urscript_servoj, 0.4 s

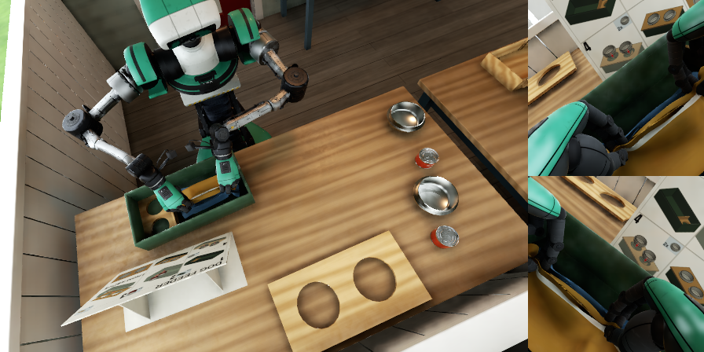R joints 88 69 -72 109 -105 57 -148, 578 -228 851, -3 16 -99, 97 23 0, 2, tips 16 39 124, 24 56 125, 6 56 125, -10 42 58, -22 40 54. L joints 97 19 -83 96 51 -76 75, 571 -81 850, -2 -15 -99, -99 13 0, 1, tips 16 -40 124, 24 -56 125, 6 -55 125, -10 -41 59, -22 -41 52. Torso joints 143. Base. Camera 1011 2 1733, -43 7 -90, 35 93 -10
servoj([1.5374, 1.1988, -1.2483, 1.9066, -1.8344, 0.9989, -2.5823]) # right
rq_move(251) # right
set_thumb([0.016, 0.039, 0.124]) # right
set_index([0.024, 0.056, 0.125]) # right
set_middle([0.006, 0.056, 0.125]) # right
set_ring([-0.010, 0.042, 0.058]) # right
set_little([-0.022, 0.040, 0.054]) # right
servoj([1.7001, 0.3283, -1.4419, 1.6807, 0.8850, -1.3221, 1.3087]) # left
rq_move(253) # left
set_thumb([0.016, -0.040, 0.124]) # left
set_index([0.024, -0.056, 0.125]) # left
set_middle([0.006, -0.055, 0.125]) # left
set_ring([-0.010, -0.041, 0.059]) # left
set_little([-0.022, -0.041, 0.052]) # left
set_torso([0.143])
set_base([0.000, 0.000, 0.0000])

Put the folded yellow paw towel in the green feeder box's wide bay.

servoj([1.5377, 1.1801, -1.2482, 1.8815, -1.8382, 0.9973, -2.5895]) # right
rq_move(214) # right
set_thumb([0.015, 0.031, 0.125]) # right
set_index([0.024, 0.064, 0.125]) # right
set_middle([0.006, 0.063, 0.125]) # right
set_ring([-0.010, 0.040, 0.065]) # right
set_little([-0.021, 0.039, 0.058]) # right
servoj([1.6984, 0.3241, -1.4405, 1.6590, 0.8844, -1.3109, 1.2955]) # left
rq_move(216) # left
set_thumb([0.015, -0.031, 0.124]) # left
set_index([0.024, -0.062, 0.125]) # left
set_middle([0.006, -0.063, 0.125]) # left
set_ring([-0.010, -0.040, 0.066]) # left
set_little([-0.021, -0.040, 0.059]) # left
